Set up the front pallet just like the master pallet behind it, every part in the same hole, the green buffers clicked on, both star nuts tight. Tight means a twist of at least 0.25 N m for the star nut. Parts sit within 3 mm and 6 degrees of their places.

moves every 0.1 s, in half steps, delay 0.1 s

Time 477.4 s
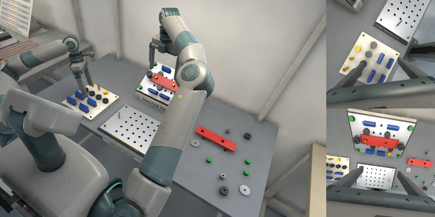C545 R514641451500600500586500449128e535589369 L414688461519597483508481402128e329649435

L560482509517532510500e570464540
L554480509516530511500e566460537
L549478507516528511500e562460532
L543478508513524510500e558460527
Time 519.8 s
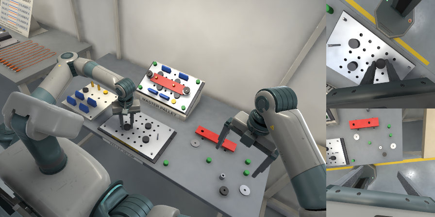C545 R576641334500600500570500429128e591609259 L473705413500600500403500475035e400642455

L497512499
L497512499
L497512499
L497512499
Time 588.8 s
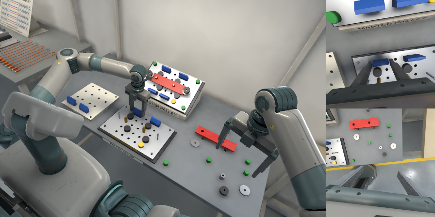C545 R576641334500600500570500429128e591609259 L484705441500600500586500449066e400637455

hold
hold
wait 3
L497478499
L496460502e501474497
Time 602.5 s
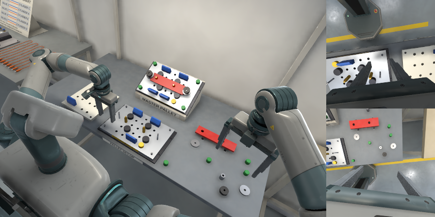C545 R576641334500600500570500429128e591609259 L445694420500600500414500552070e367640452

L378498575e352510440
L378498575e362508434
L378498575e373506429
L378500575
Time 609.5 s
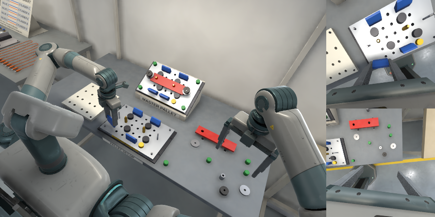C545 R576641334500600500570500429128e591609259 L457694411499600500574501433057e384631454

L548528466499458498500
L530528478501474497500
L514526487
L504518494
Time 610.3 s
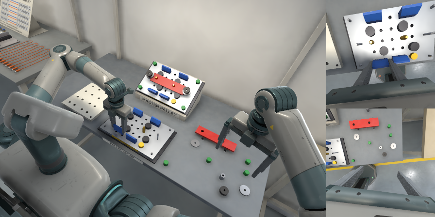C545 R576641334500600500570500429128e591609259 L464701406500600500586500449057e394633454

hold
hold
L496498500
L494498501
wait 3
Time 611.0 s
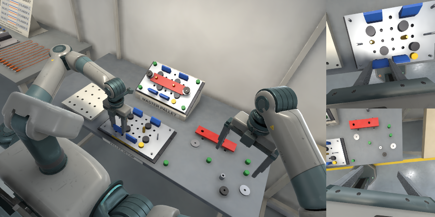C545 R576641334500600500570500429128e591609259 L463700407500600500586500449057e393633454

hold
L499500498
L499502498
L497504499
L497508499
L497510499
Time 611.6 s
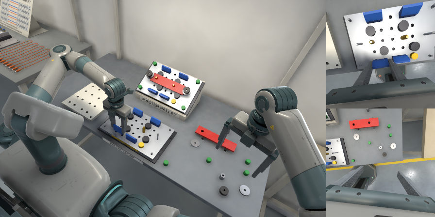C545 R576641334500600500570500429128e591609259 L463701407500600500586500449057e394633454

L497512499
L497512499
L497514499
L497514499
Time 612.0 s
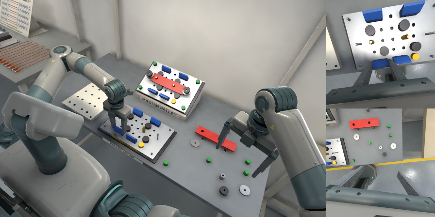C545 R576641334500600500570500429128e591609259 L463703407500600500586500449057e394635455

L497514499
L497510499
hold
hold
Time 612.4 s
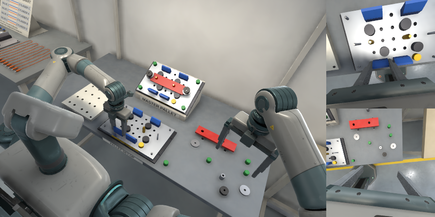C545 R576641334500600500570500429128e591609259 L463705407500600500586500449057e394636455

hold
L498502501500500500510
L496500502500500500509
hold
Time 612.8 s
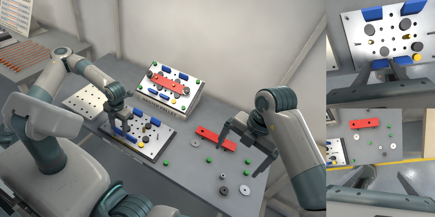C545 R576641334500600500570500429128e591609259 L463705407500600500586500449066e394636455

hold
hold
hold
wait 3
R506490513500500500460 L497480499
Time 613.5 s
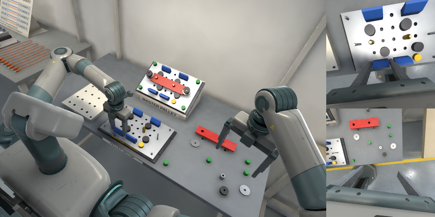C545 R576641334500600500570500429128e591609259 L463705407500600500586500449066e393636455

R515482529500500500460 L496456502
R526482561500500500460 L493422503
R536490589500500500460e499458572 L484398509
R542500612500500500465 L464386518
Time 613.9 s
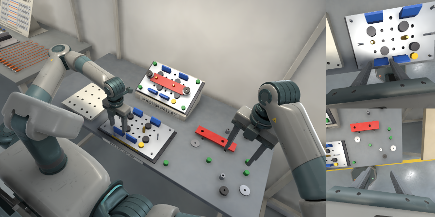C545 R580639342500600500570500429048e591605265 L463695407500600500586500449066e392630454

R547504623 L441386530
R549510627501500497500 L415402541
R550512629e494472612 L397418549
R550518629e490478613 L385438557
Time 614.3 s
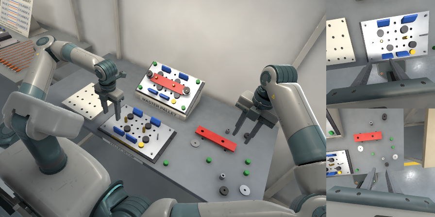C545 R588640362499600499570500429038e591599282 L452679413500600500586500449066e376622451

R551524628e488484617 L380452559
R551532626e488496619 L374464561
R550538624e485504622 L375472563
R550546620e485514622 L373480564
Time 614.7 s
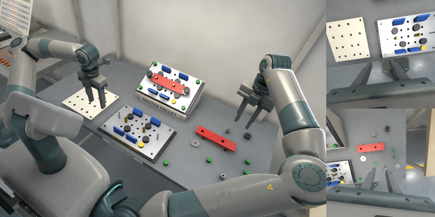C545 R596644380500600499570500429038e589597296 L434672422501600500586499449066e358623447

R549554618e481522622 L373488564
R547564613 L370492563
R545574609 L370496563
R541584600 L371496565
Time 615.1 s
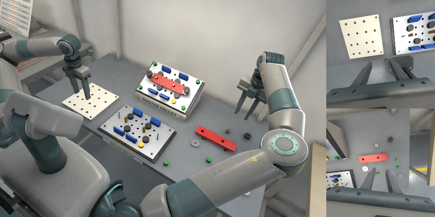C545 R603653400500600499570500429038e587600316 L414670433501600500586499449066e335629438

R540594592 L373498564
R535606581 L378498562
R533616571 L387500556
R526624559502502499500 L403502547
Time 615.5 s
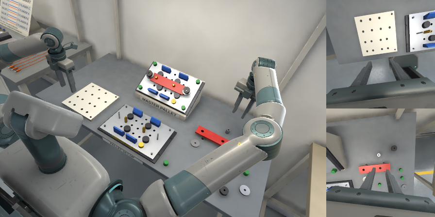C545 R610668415500600499570500429038e584609333 L394670444501600499586499449066e319636426

R523628547 L419504540
R516626532e493568544 L442508527
R512620523 L462510519
R507604512
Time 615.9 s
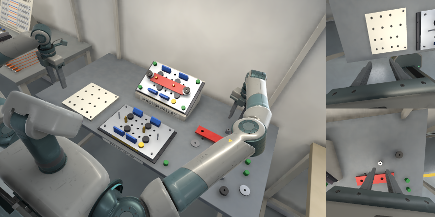C545 R613691423500600499570500428038e582623344 L380672451501600500586499449066e310640417

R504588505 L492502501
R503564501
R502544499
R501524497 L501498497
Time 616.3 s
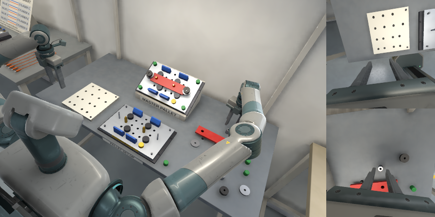C545 R614704424500600500570500428038e583629345 L379672451500600500586500449066e309640417

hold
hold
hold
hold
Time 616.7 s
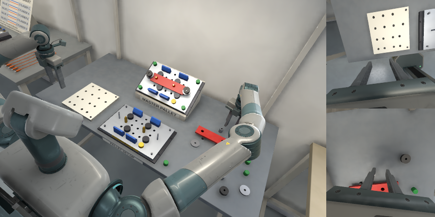C545 R614705424500600500570500428038e583630345 L379672451500600500586500449066e309640417

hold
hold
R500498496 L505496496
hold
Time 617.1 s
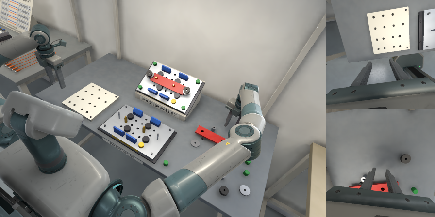C545 R614705424500600500570500428038e583630345 L379672451500600500586500449066e309640417

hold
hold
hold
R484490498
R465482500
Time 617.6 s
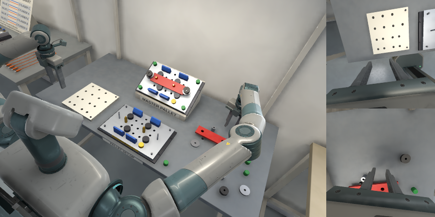C545 R614705424500600500570500428038e583630345 L380672451500600500586500449066e310640417

R435480502
R413486505
R407496506
R415502506500500500500
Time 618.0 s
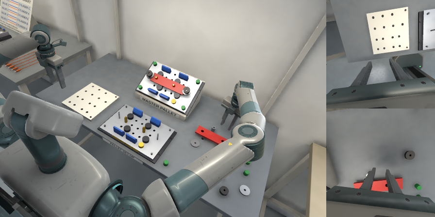C545 R604703425501600500570500428038e584626342 L380672451500600500586500449066e310640417

R440510502
R463516501
R484514498
hold
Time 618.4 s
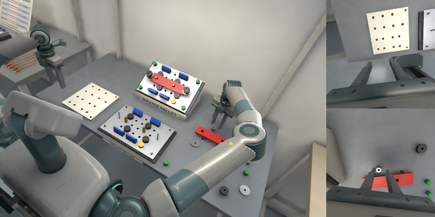C545 R594704426501600500570499428038e584625342 L379672451500600500586500449066e310640417

hold
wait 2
R497500499
R496504500
R496514500e495506509
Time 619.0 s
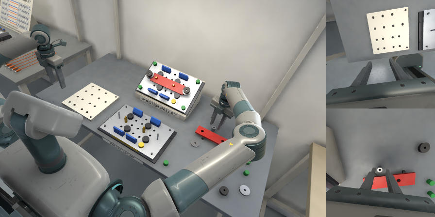C545 R594705426500600500570500428038e584626342 L380672451500600500586500449066e310640417

R497524497e497510508
R498532496e499516507
R501534497e499518507
R501528497
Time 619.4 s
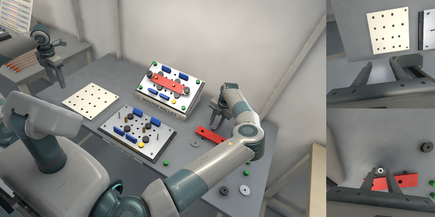C545 R593708427500600500570500428038e584627343 L379672451500600500586500449066e310640417

R501520497
hold
hold
hold
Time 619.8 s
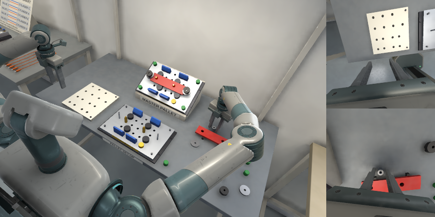C545 R593713427500600500570499428038e584628343 L380672451500600500586500449066e310640417

R501498497500500500462
hold
hold
hold
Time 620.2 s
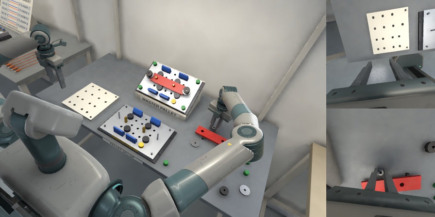C545 R593713427501600500570499428021e584629343 L380672451500600500586500449066e310640417

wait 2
R498478496
R494456496
R479426492
R457408486
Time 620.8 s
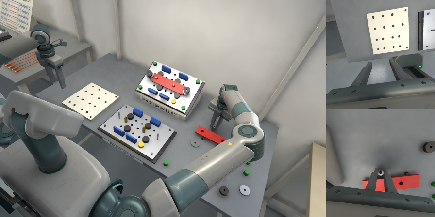C545 R592708426501600500570499428021e584626342 L380672451500600500586500449066e310640417

R428406479
R404416474
R385436471e491446484
R374452472e486450493
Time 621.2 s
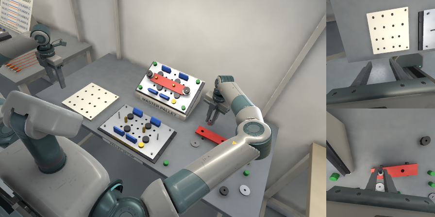C545 R581695424501600500570499428021e584618339 L379672451500600500586500449066e310640417

R365466476e482458504
R360476480e476464515
R358484485e472470525
R358492490e465474535
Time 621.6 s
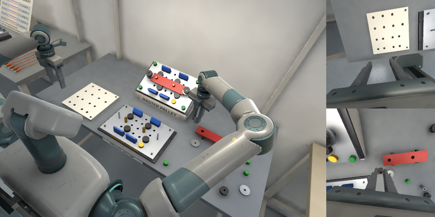C545 R556689420501600500570499428021e580609339 L379672451500600500586500449066e310640417

R359494496e460478544
R358498501e451480554
R359498507e446484561
R359498511e438484564
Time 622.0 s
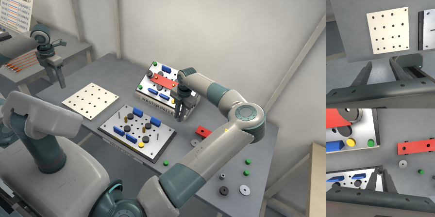C545 R533689421501600500570499428021e573605347 L380672451500600500586500449066e310640417

R360498515e431484567
R361498517e426486569
R362498519e421488569
R359498518e417492569
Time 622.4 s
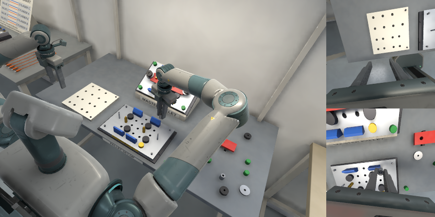C545 R511689424501600499570499428021e561602358 L380672451500600500586500449066e310640417

R360498519e411494567
R360498519e406496565
R360498519e403498562
R361500517e399500559
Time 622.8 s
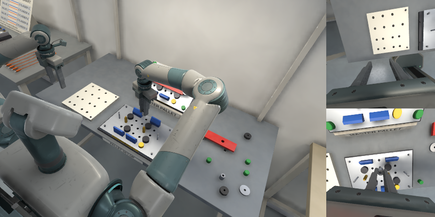C545 R488689427501600499570499428021e546601369 L379672451500600500586500449066e310640417

R367500516e399504555
R377502514e403508549
R395504513e415512541
R415508511e431512532
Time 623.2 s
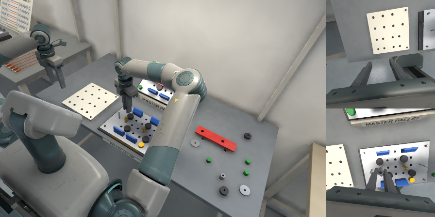C545 R469689430501600499570499428021e533601375 L379672451500600500586500449066e310640417

R444514507
R469518503
hold
hold
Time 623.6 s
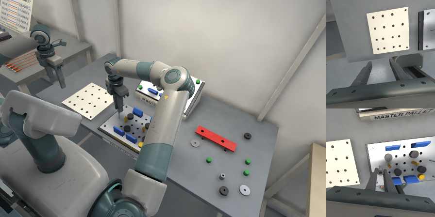C545 R460692432501600499570499428021e524603380 L380672451500600500586500449066e310639417

hold
R500500496
hold
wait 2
R500500500501500502500
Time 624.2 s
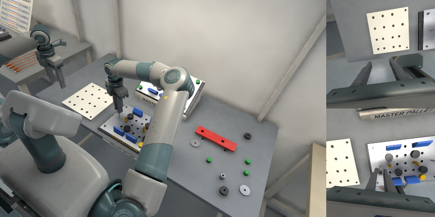C545 R460693431501600500570499428021e524603380 L379672451500600500586500449066e310640417

R500504500
R500508500
R499510498
R499512498
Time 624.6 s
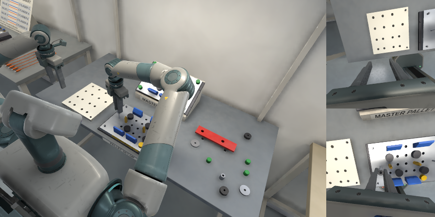C545 R459694432500600500570500428021e524604380 L380672451500600500586500449066e310640417

R501512497
R501512497
R501512497
R501512497
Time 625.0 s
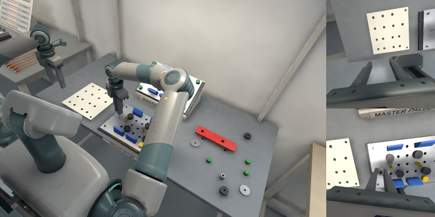C545 R459696432500600500570500428021e524605381 L379672451500600500586500449066e310640417

R500512496
R500512496
R500512496
R501512497
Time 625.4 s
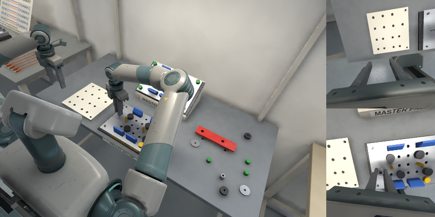C545 R459699432500600500570500428021e524606382 L379672451500600500586500449066e310640417

R501512497
R501512497
R501512497
R501512497
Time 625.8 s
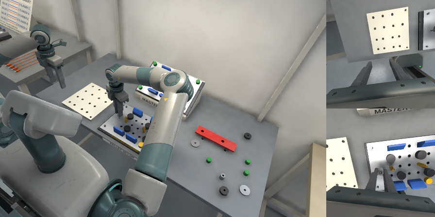C545 R459701432500600500570500428021e524607382 L380672451500600500586500449066e310640417

R501512497
R501512497
R501512497
R500512496
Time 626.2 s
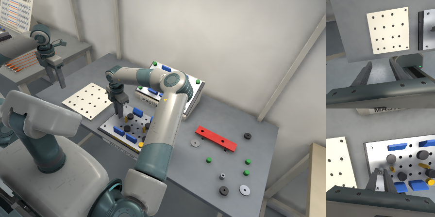C545 R459703432500600500570500428021e524609383 L379672451500600500586500449066e310640417

R500512496
R500512496
R501512497
R501512497
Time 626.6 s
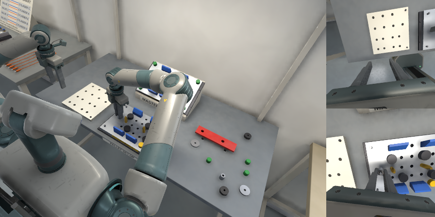C545 R459706432500600500570500428021e524610383 L379672451500600500586500449066e310640417

R501510497
hold
hold
hold
R501502497500500500510
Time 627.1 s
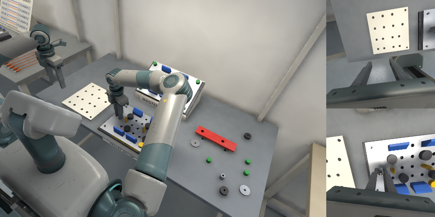C545 R459706432500600500570500428021e524611383 L379672451500600500586500449066e310639417

R503500497500500500509 L501498497
hold
R501494497
hold
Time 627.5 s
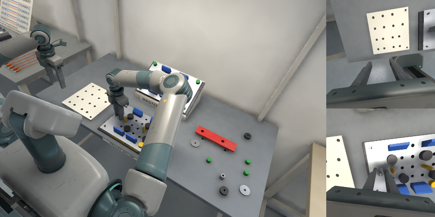C545 R459707432500600500570500428030e524611383 L380672451500600500586500449066e310640417

hold
hold
hold
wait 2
R501478497e494486496
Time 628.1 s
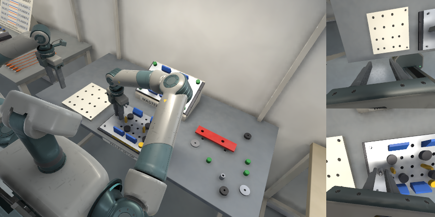C545 R459706432500600500570500428030e524611383 L379672451500600500586500449066e310640417

R503456497
R507432495
R514422487500502500500
R541432474500506500500
